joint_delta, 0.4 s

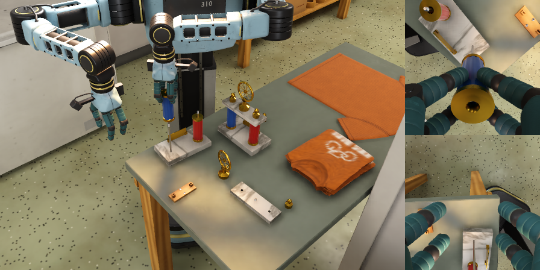R joints 102 67 -96 113 -84 93 16, 436 -282 240, 0 0 -100, -87 -49 0, 49, tips 19 -33 131, 19 33 131, -19 32 131, -19 -32 131. L joints 102 -4 -90 92 -78 89 80, 340 -117 252, 0 0 -100, 97 -26 0, 7, tips 19 12 130, 19 -12 130, -19 -12 130, -19 12 130. Torso joints 750. Base. Camera 1320 -154 985, -73 11 -67, 15 99 0

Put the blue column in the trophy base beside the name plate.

R500500500500500500500501t500500500i500500500m500500500r500500500 L480502482504486479499493t498488495i504520490m504521489r504477488 B500500500
